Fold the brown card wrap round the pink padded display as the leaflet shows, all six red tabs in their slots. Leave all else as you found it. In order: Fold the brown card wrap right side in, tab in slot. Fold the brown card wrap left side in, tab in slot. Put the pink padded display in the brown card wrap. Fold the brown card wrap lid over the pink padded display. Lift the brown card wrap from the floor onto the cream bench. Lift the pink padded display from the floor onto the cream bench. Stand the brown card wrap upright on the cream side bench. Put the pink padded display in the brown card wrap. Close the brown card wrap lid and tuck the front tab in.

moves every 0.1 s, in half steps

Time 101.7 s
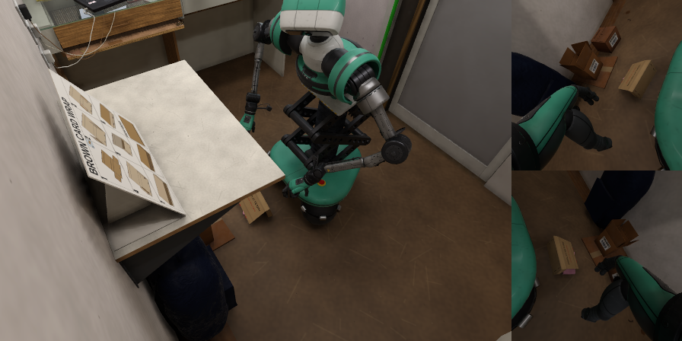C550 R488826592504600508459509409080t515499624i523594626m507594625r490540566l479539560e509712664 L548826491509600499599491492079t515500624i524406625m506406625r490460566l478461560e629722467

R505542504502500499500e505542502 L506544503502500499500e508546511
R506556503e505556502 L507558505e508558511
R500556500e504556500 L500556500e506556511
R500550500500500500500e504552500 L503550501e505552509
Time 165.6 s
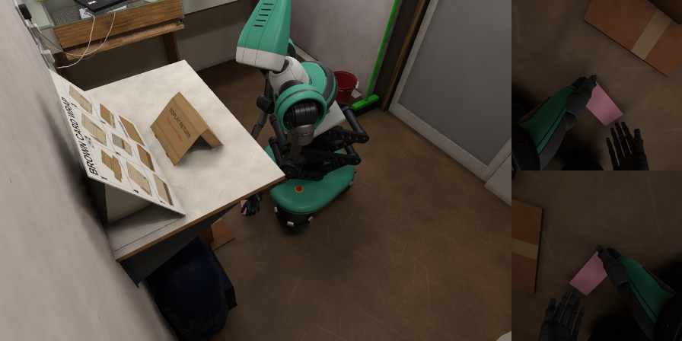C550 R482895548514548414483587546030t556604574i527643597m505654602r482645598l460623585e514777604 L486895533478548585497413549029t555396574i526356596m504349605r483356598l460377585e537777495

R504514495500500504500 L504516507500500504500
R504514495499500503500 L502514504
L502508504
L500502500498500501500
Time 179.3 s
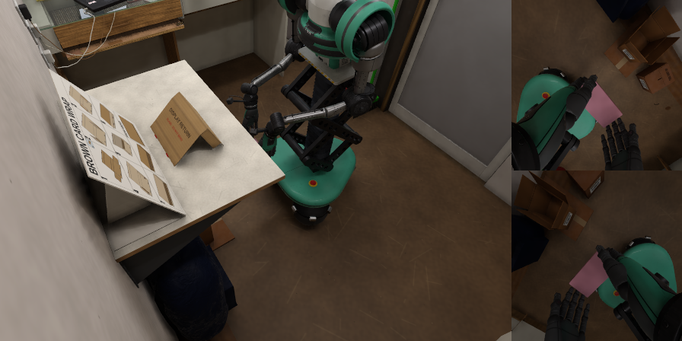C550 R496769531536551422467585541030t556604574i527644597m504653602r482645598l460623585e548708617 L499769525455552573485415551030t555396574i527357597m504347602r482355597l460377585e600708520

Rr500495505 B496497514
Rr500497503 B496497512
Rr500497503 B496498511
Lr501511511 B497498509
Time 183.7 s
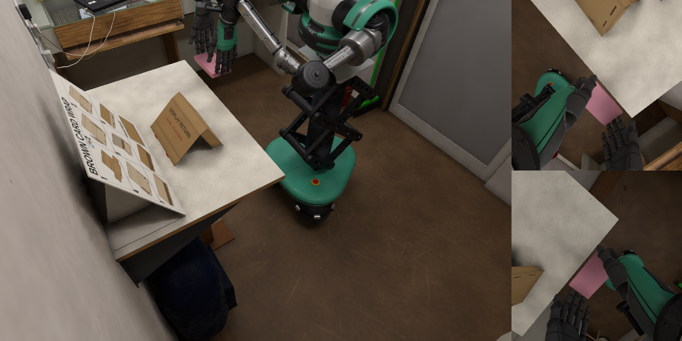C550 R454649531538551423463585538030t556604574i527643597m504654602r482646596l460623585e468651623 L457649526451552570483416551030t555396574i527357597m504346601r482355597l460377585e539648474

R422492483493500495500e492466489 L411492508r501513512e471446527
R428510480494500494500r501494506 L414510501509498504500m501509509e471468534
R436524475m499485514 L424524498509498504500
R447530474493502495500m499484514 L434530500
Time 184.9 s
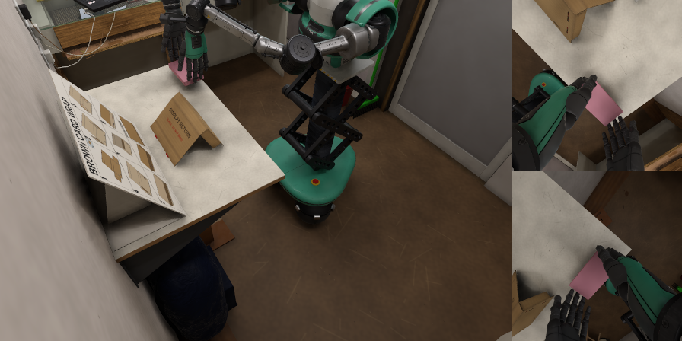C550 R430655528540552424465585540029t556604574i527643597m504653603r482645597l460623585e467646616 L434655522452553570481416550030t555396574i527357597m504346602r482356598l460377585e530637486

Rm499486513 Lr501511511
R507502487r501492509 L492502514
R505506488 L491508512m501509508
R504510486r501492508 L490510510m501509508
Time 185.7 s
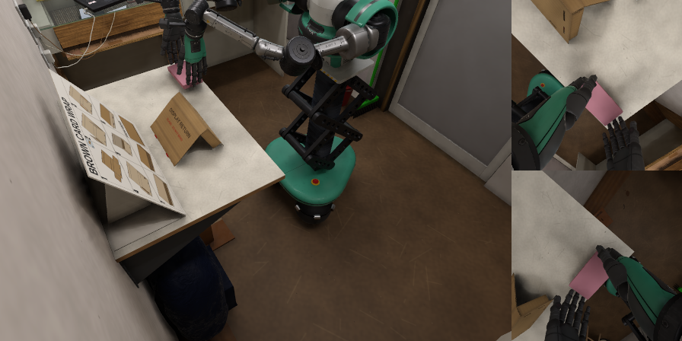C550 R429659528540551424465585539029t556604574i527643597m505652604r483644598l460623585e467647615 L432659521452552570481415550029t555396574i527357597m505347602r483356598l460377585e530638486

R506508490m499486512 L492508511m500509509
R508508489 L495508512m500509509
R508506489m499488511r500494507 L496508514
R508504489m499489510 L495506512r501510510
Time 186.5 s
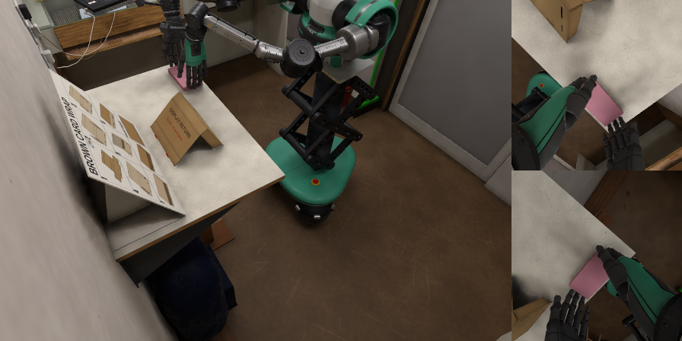C550 R428661528539552424465585540029t556604574i527643597m504652604r482644599l460623585e467648616 L433661521452552570481416550029t555396574i527357597m505348603r482357599l460377585e531640486

R500498500 Lr501509509
Lm500507507r501508507
Lm500505505
Rr500497502 Lm500504504r501505505
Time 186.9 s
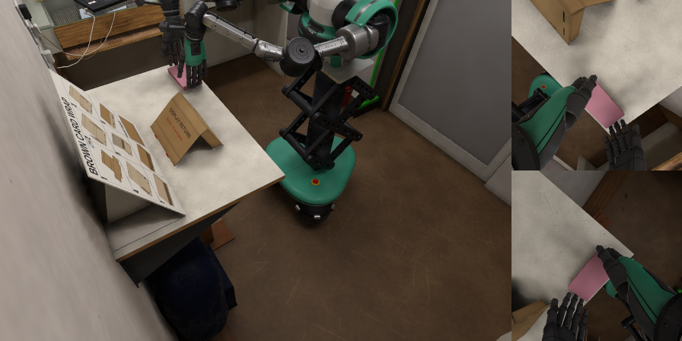C550 R428661528539553425464584541028t556604574i527643597m504650606r482642601l460623585e467647616 L433661520452554569480417552027t555396574i527357597m505351607r483360603l460377585e530639486

Rm500493506r500498502 Lm500503503r501504504
Rr500499501 Lm500502503r500503503
R504502495m500494505r501499501 L497502506m500502502r500503503
R504504495m500496504r501500500 L498504505m499501501r500502502
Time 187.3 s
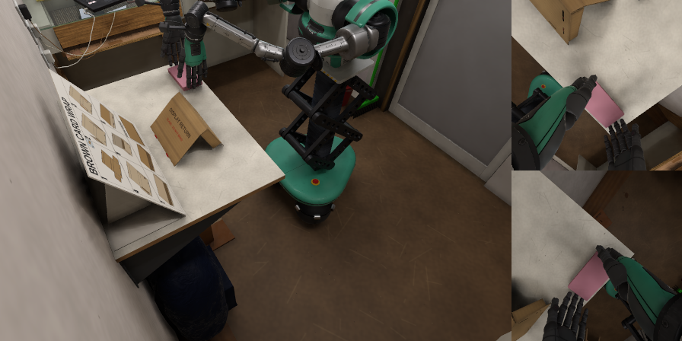C550 R428661528539553425464584541028t556604574i527643597m504650606r482642600l460623585e467648616 L433661521452554570481416551028t555396574i527357597m505350606r483359601l460377585e530639486

R503506496m500497503 L500506504m499501500r500501501
R502506499 L501506502m499502502r500501501
R497506504m499498503r500501500 L503504496m500501501r500500501
R494504510m499498502r500501499 L504500491m500500501r501500500
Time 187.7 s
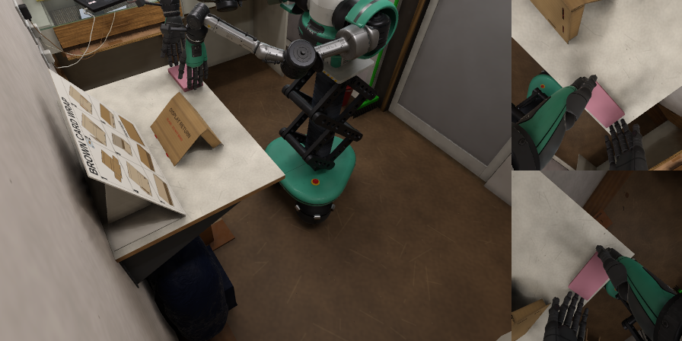C550 R428661529539552424464584540027t556604574i527643597m504649607r483644599l460623585e467648616 L433662520452553570481416551028t555396574i527357597m504349605r482357600l460377585e531641485

R490504515m499498502r500501498 L508500485r501501501
R488502520 L512498480m500499499r500501500
R484496525r500499500 L514492476m500497496r499496495
R483486532m500503497r499503496 L519482472m500498497r499494493
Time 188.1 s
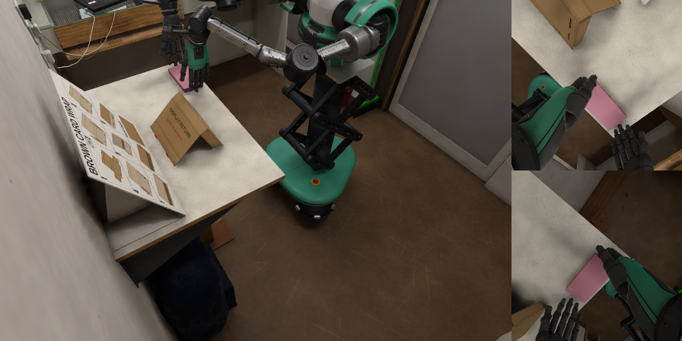C550 R425661533540552424465585540026t556604574i527643597m504647609r483640603l460623585e467648618 L436661516452552570481415550028t555396574i527357597m504349605r483360603l460377585e533642482

R483466539m500506493 L526466468m500497496
R485452544m501506494 L533454468
R496446543 L538446477m500497496r500501500e521476468
R503452535 L534452486e520470471
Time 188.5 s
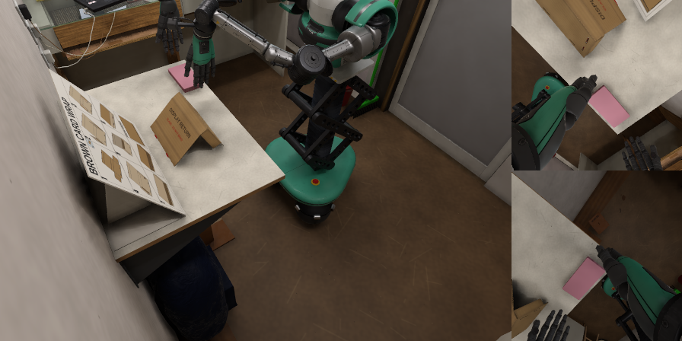C550 R423652541539551424465585539030t556604574i527643597m505654602r483642602l460623585e467645622 L442652510451552570481415550028t555396574i527357597m504349605r483360603l460377585e537639476

R504472520 L519472494r500497496e513478482
L506492499
hold
hold
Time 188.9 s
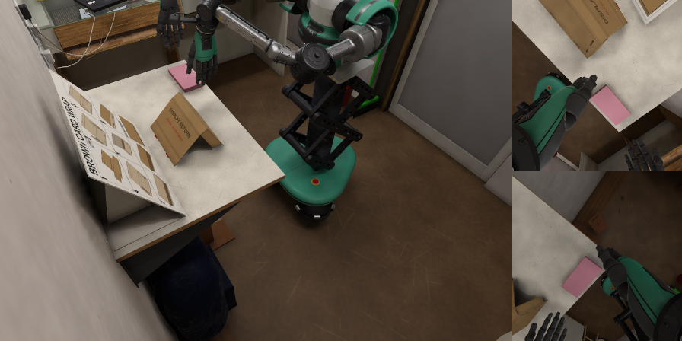C550 R424650543540551424465585539030t556604574i527643597m505654602r483642602l460623585e467643623 L443650510452552570481415550028t555396574i527357597m504349606r483359602l460377585e538637474

Lt501500501i500500501m500499499
Lt514511507i499506507m500504503r500501500
Lt523538524i499515515m501512509r501531518l501512511
Lt509568541i498530523m502527516r504579510l508550519
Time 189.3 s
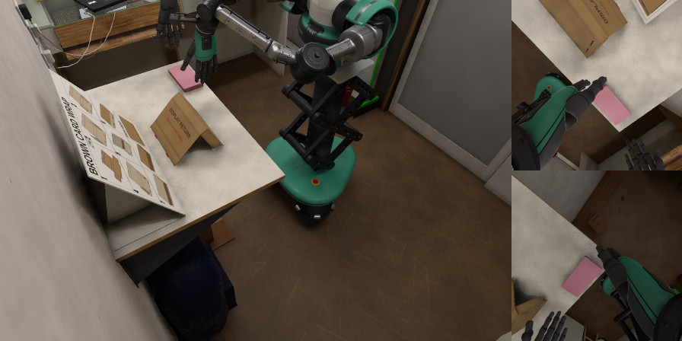C550 R424650543540551424465585539030t556604574i527643597m505654602r483642602l460623585e467643623 L444650510452552570481415550041t575418589i526367608m505358614r484378616l461385593e538637474

Lt470587543i498529519m502536514r507594471l516578494
Lt441580526r506563445l516566464
R500498500 Lt453546509i499510505m500516503l517529458
Lt476524498l506504479
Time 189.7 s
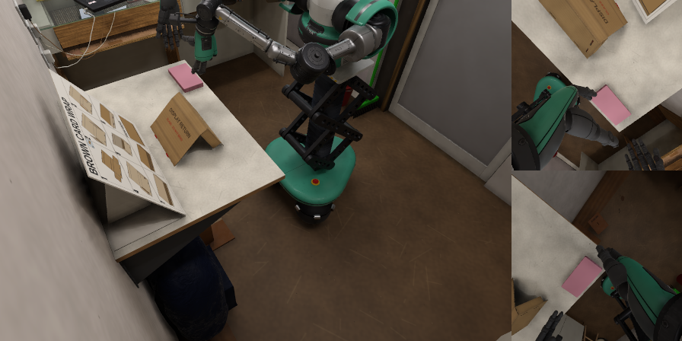C550 R424650543540551424465585539030t556604574i527643597m505654602r483642602l460623585e467643623 L444650510452552570481415550096t526503626i524392623m506390625r490460570l479461567e538637474

Lt490510497m500503500r500500496l499500494
Lt493505498l501500497
Ll501500498
hold
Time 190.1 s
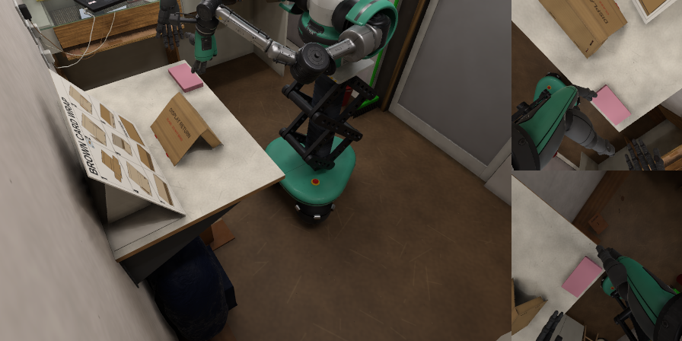C550 R424650543540551424465585539030t556604574i527643597m505654602r483642602l460623585e467643623 L444650510452552570481415550096t515512623i524394624m506393625r490460566l479461560e538637474

hold
Rt503498501i500498502
Rt518481511i499491510m500494505r500495504l501498502
Rt521453530i498481518m501479516r502453519l502482514
Rt500425543i498473521m501468520r506411499l511439515
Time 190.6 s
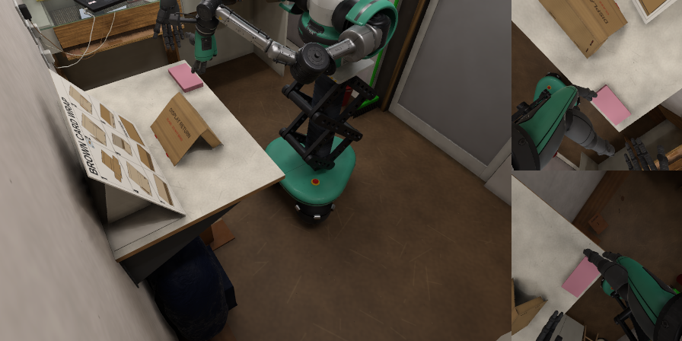C550 R424650543540551424465585539045t576575593i525630611m505639614r484611621l462611595e467643623 L444650510452552570481415550096t515512623i524394624m506393625r490460566l479461560e538637474

Rt457411539i498474516m501462515r507411460l517421485
Rt445429522i499481510r504451445l514441461
Rm501486502l511478464
Rt482482497l505498485
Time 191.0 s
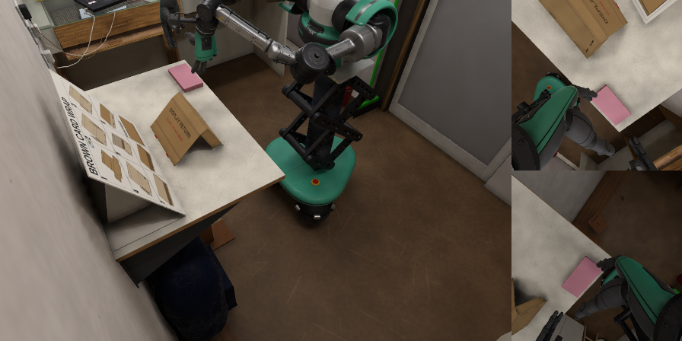C550 R424650543540551424465585539096t526495625i524607624m506608625r490540569l478539566e467643623 L444650510452552570481415550096t515512623i524394624m506393625r490460566l479461560e538637474

Rt489493498l502500494
Rl500501497
Rl500500497
hold
hold
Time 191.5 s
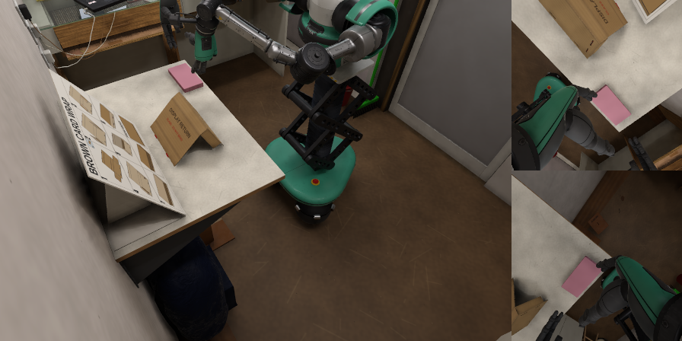C550 R424650543540551424465585539096t515488623i524606624m507606625r490540566l478539560e467643623 L444650510452552570481415550096t515512623i524394624m506393625r490460566l479461560e538637474

hold
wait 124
Rt500502500i500498500m500498500 L515496478496486518500t500494501i500505501m500502500
Rt500507501i500493501m500492500 L532490455493470533500t500487501i500510501m500508500
Rt500512501i500488501m500488500 L547486440491464541500t500484501i500514501m500513500
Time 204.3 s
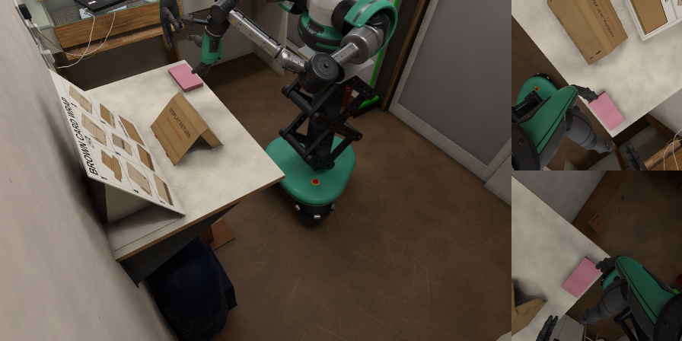C550 R423650543540551424465585539093t515493624i524601625m506601625r490540566l478539560e467643623 L447648504435546561487415550087t515503624i524402625m506399625r490460566l479461560e545641467

R503498494499498503500t500515501i500486501m500488500 L550482441491464541500t500486500i500512500m500513500
R503506469490488510500t500513500i500488500m500488500 L553478442491464541500t500486500i500511500m500512500
R502514442479478520500t500512500i500489500m500488500 L554474441492466541500t500486500i500511500m500512500
R503518430477474524500t500507500i500491500m500489500 L557474442492468541500t500494500i500512500m500512500
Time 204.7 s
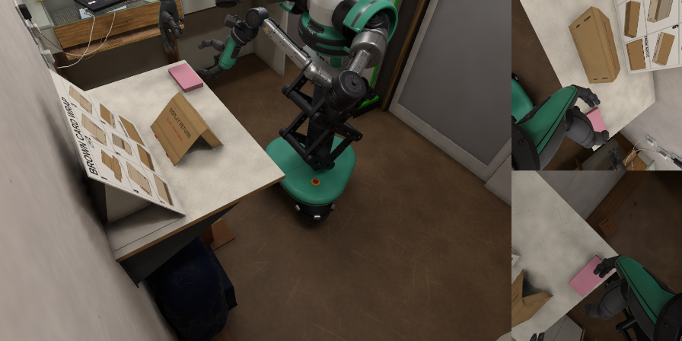C550 R424651535543548424454584527060t515509624i524584626m506585625r490540566l478539560e467645621 L457643490412526539500416554054t515485624i524418626m506415625r490460566l479461560e563648454

R503516430477476524500t500506500i500495500m500495500 L561474444493468538500t500496500i500505500m500511500e568566488
R504514427475476525500t500501500i499500500m499500500 L562474446494470535500t500498500i500505500m500505500e546600514
R503516426473474526500t500508500i500497500m500497500r500500498l500500499 L560476447495472532500t500501500i500501500m500499500e536604528
R504516423473472526500t500501500i500498500m500498500r500500499l501500500 L552478453495474528500t500494499i500505499m500502499r500500499l500499499e531582528
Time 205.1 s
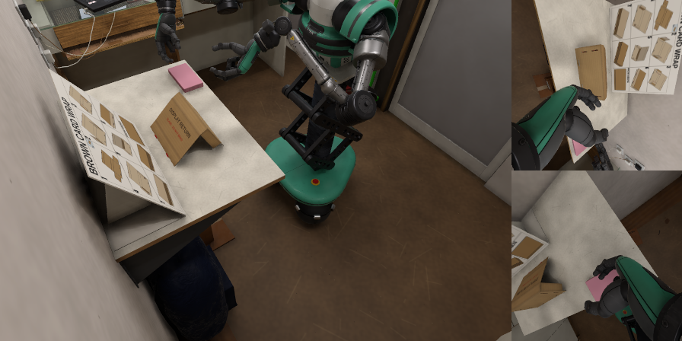C550 R424655520549544425436577503050t515515624i524580626m506581625r490540565l478539559e467650616 L469637478402504520509420559047t515484624i524423626m506421625r490460566l479461560e575664455

R504516423473472526500t500505500i500496500m500496500 L543482463496478523500t500498500i500501500m500502500r499500500e527560524
R504516423473474526500t500498500i500500499m500499500r500500501 L528490476498486513500t500495500i500503500m500503500r500500499l500500499e516536516
R503516421471474527500i500501500m500501500 L513496491498494505500t500502501i500499501m500501501r500500501l500501500
R503518421472474529500m500501500 Lt500502500i500499500
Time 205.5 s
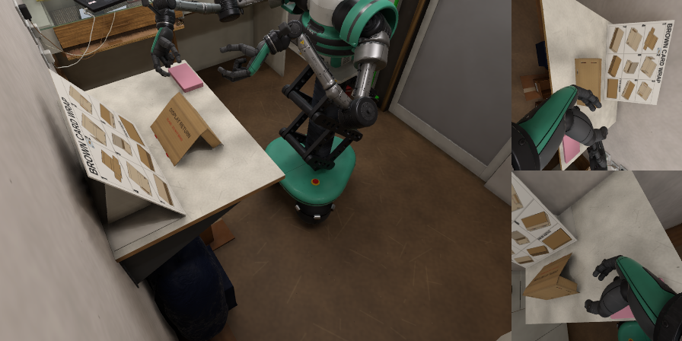C550 R425658504556540428425561475050t515515624i524580625m506580625r490540566l479539559e469654607 L474634474401496512510421561041t515481624i524425626m506424625r490460566l479461559e579672458

R503518421474474528500 L498500501t500502500l500500501
R508520423477476524500
R514522426479480520500
R524526439485486515500 Lr500500499
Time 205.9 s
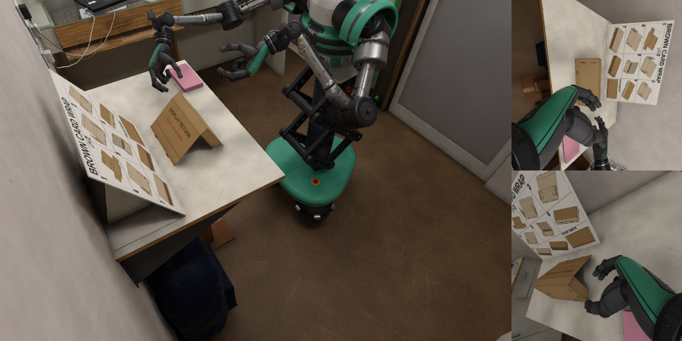C550 R427663488562539432422544454051t515514624i524580626m506580625r490540566l479539559e471656596 L474634474401496511510421561043t515482624i524424625m506424626r490460567l478461560e579672458

R529530452492494507500
R527528467
R522520477e505510497
R516510487
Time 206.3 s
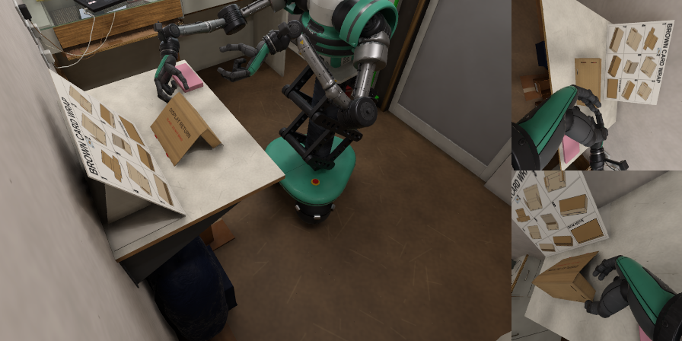C550 R432668482562538432422542452051t515514624i524580626m506580625r490540566l479539559e473659592 L474634474401496511510421561043t515482624i524424625m506424626r490460566l478461560e579672458

R506504494
hold
hold
hold
R504506491
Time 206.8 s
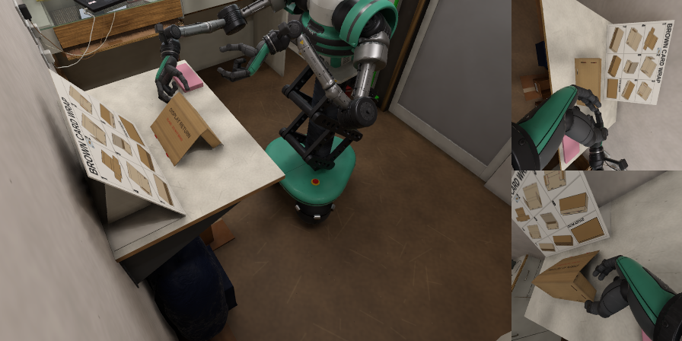C550 R433668481562538432422541453051t515514624i524580626m506580625r490540566l479539559e473659592 L474634474401496511510421561043t515482624i524424625m506424626r490460566l478461560e579672458

R509514479
R513518474502498499500
R515518474
R517514477
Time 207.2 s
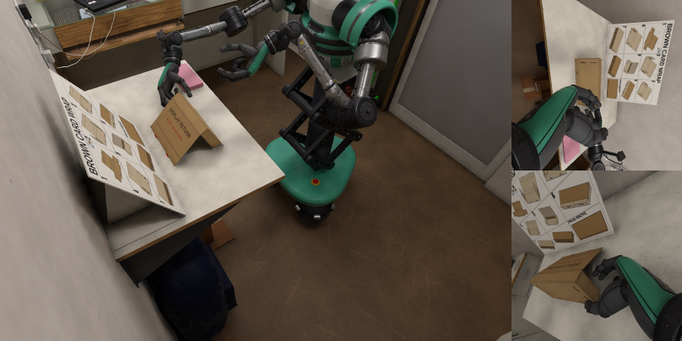C550 R435672476563539433423542452051t515514624i524580626m506580625r490540566l479539559e475659588 L474635474401496511510421561043t515482624i524424625m506424626r490460566l478461560e579672458

R516512480
R515508485
R514506488
R510504493
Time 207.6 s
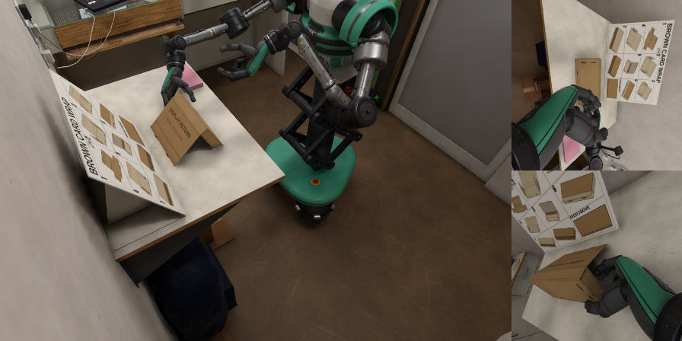C550 R438674473563539433423542452051t515514624i524580626m506580625r490540566l479539559e476660586 L474634474401496511510421561043t515482624i524424625m506424626r490460566l478461560e579672458

hold
R500498500
hold
R500498500
hold
Rt500505500i500495500m500495500
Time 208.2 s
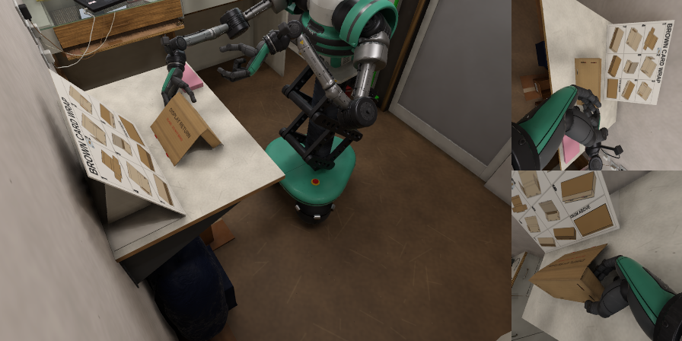C550 R438674472563539432423542452051t515514624i524580626m506580625r490540566l479539559e476660585 L474634474401496511510421561043t515482624i524424625m506424626r490460566l478461560e579672458

hold
Rt500505500i500495500m500495500
Rt500504500i500494500m500495500
Rt500504500i500494500m500495500
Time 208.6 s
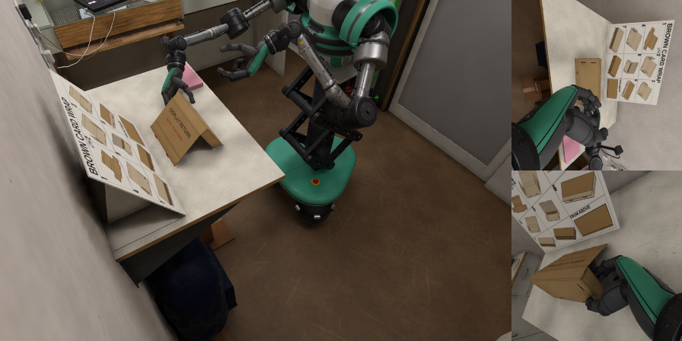C550 R438674472563539432423542452040t515519625i524575626m506574625r490540566l479539559e476660585 L474634474401496511510421561043t515482624i524424625m506424626r490460566l478461560e579672458

Rt500504500i500494500m500495500
Rt500504500i500494500m500495500
Rt500505500i500494500m500495500
Rt500505500i500494500m500495500
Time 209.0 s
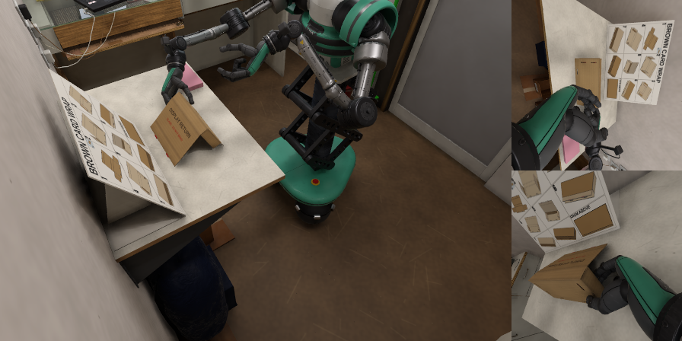C550 R438674472563539432423542452028t515523625i524567626m506567625r490540566l479539559e476660585 L474634474401496511510421561043t515482624i524424625m506424626r490460566l478461560e579672458

Rt500500499i500499500m500498500
Rt500509498i499496499m500497499r500500499
Rt501517495i499492497m500495497r500500497l500500498
Rt502523494i499489496m500492496
Rr500500497l501500497
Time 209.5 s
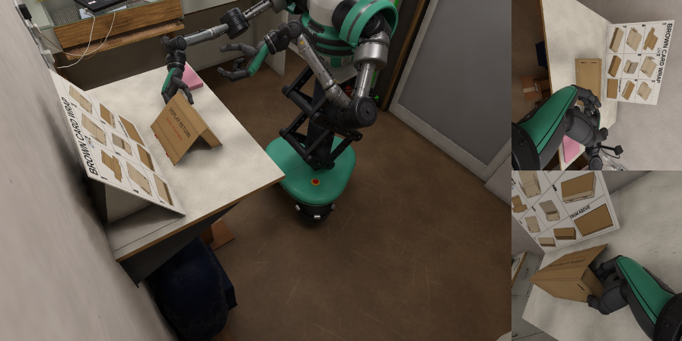C550 R438674472563539432423542452025t515525624i524565625m506566625r490540564l479539558e476660585 L474634474401496511510421561043t515482624i524424625m506424626r490460566l478461560e579672458

Rm500491497r500500497l501501497
Rr500500497
Rr500500497l500500498
Rr500501497l500500498
hold
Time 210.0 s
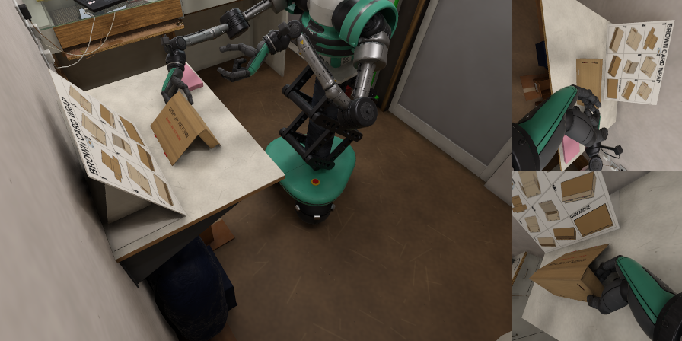C550 R438674472563539433423542452024t515525624i524564625m507566625r490540560l479539554e476660585 L474634474401496511510421561043t515482624i524424625m506424626r490460566l478461560e579672458

R500496500r500501497l500501498
R503488501
R503476501
R504464503r500501499l500501499
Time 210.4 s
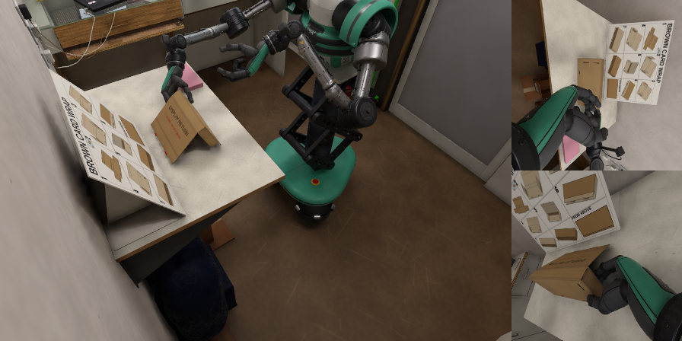C550 R439672472563539433423542452024t515525624i524564625m507566625r490541557l478540552e476660586 L473635474401496511510421561043t515482624i524424625m506424626r490460566l478461560e579672458

R504458503
R505454504
R504462503r499501499l500501499
hold
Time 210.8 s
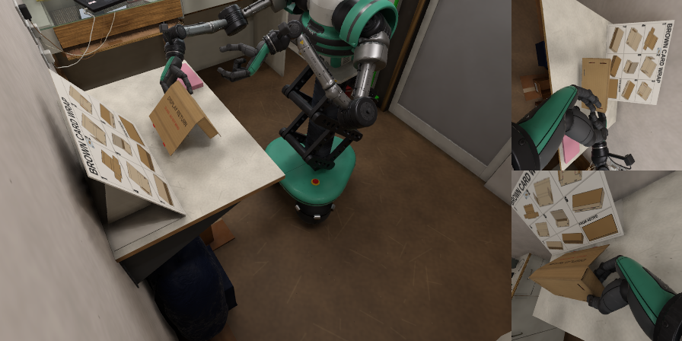C550 R439663473563539432423542452024t515525624i524564625m507566625r490542556l478541551e475657586 L474634474401496512510421561043t515482624i524424625m506424626r490460566l478461560e579672458

hold
R500498500
hold
hold
hold
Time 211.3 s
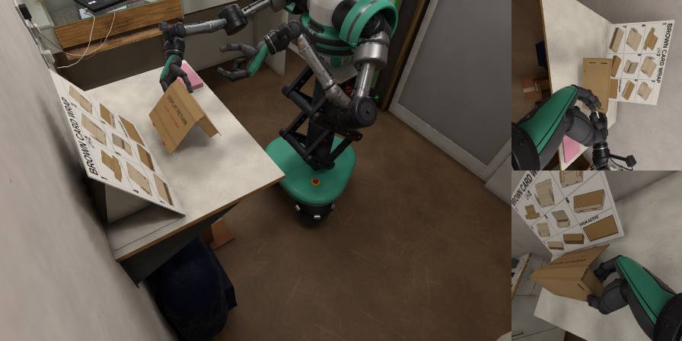C550 R439663473563539432423542452024t515525624i524564625m507566625r489542556l478542551e475657586 L474634474401496511510421561043t515482624i524424625m506424626r490460566l478461560e579672458

R502488504494502485500
R501478506491506471500
R499474507490506465500
R499472507490506465500
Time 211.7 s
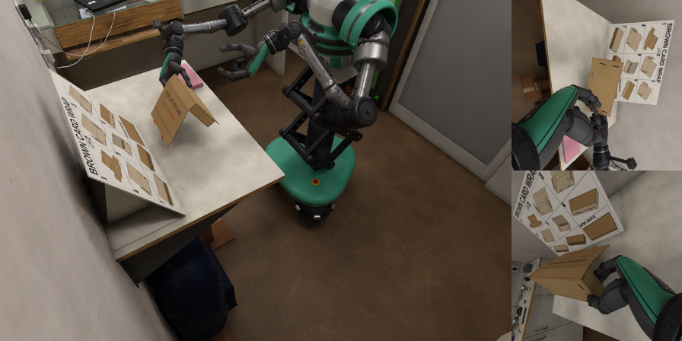C550 R440658474566522428431553452024t515525624i524564625m507566625r489542556l478542551e475658586 L474634474401496512510421561043t515482624i524424625m506424626r490460566l478461560e579672458

R501472506488506466500t503520494r500501500
R502472508488506466500e499508510
R502472508490508465500
R502474508490508465500
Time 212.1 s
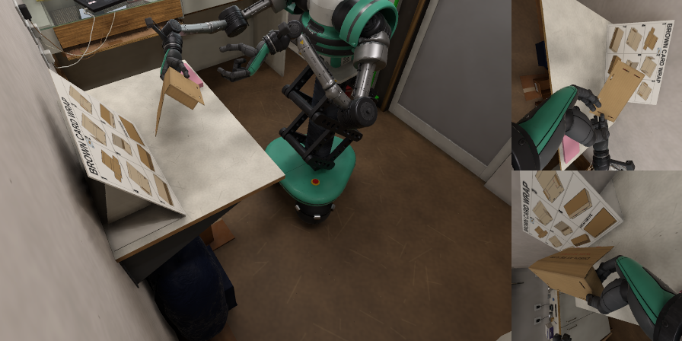C550 R440651475565499424443566451023t517526624i524564625m507565625r490543556l478542551e475659588 L474634474401496512510421561043t515482624i524424625m506424626r490460566l478461560e579672458

R504476507488506466500
R504480507488506466500
R508486507490506465500
R509492509491506466500
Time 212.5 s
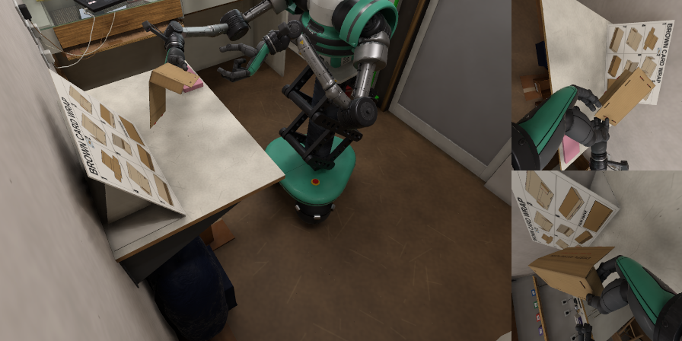C550 R441647476558477422458574447023t518526624i524564625m507566625r490543556l478542551e476664590 L474635474401496512510421561043t515482624i524424625m506424626r490460566l478461560e579672458

R509496509488506466500t499519495i498492498m499491497
R509498509488506466500
R511496508488506466500
R511496508489506467500
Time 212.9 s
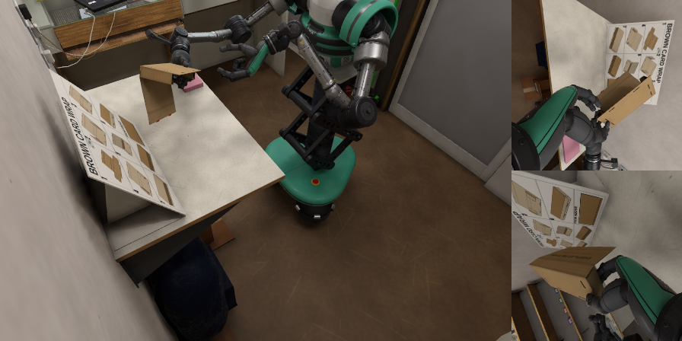C550 R442645478546458422474578443023t517526624i524564625m506566625r490543556l478542551e479671592 L473635474401496512510421561043t515482624i524424625m506424626r490460566l478461560e579672458

R511496508489506467500
R511496508491506471500
R508496507491506475500
R506496506493504479500t498519494
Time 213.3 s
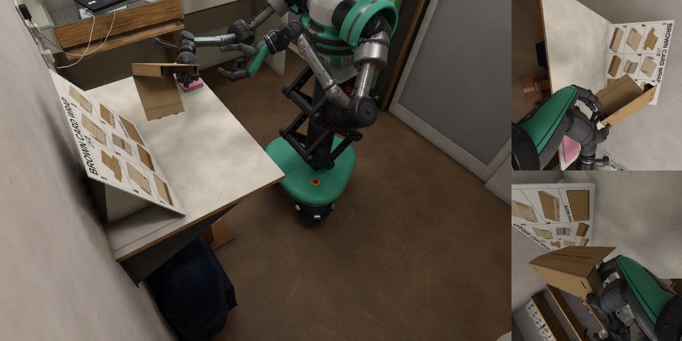C550 R443644480533445424487578438023t517526624i524563625m506566625r490543556l478542551e483677595 L474634474401496512510421561043t515482624i524424625m506424626r490460566l478461560e579672458

hold
R503498501498500496500
hold
hold
hold
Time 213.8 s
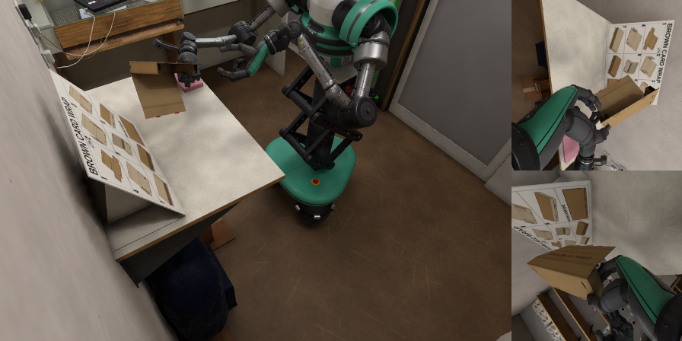C550 R444644480531442424490577437023t516527624i524563625m506566625r490543556l478542551e483679595 L474634474401496511510421561043t515482624i524424625m506424626r490460566l478461560e579672458

L483498489504506491500t500495500i500505500m500506500e474500507
L463496477508512485500e450500516
R500500500 L452494474510514481500i500505500e438496520
Rt498519494 L451494477508514482500i500501500e438488520
